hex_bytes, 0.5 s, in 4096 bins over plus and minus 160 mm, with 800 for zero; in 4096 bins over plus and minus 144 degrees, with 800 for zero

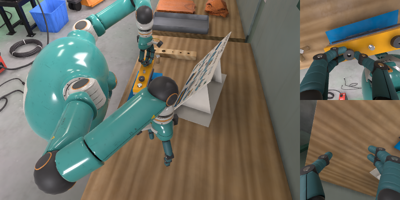R 27 571 358, 0 100 -1, -33 1 94, 86, tips 0 -52 145, 12 51 147, -12 51 147. L -23 607 861, 2 100 0, -49 1 -87, 17, tips 0 17 145, 12 -16 146, -12 -17 146. Base. Camera 784, -1 71 70, 100 1 0

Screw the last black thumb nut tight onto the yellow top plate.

8008008008008008005018008008008008008008008008007EF7F77FD7FD806B7EFBE800800800800800800800800800800800800
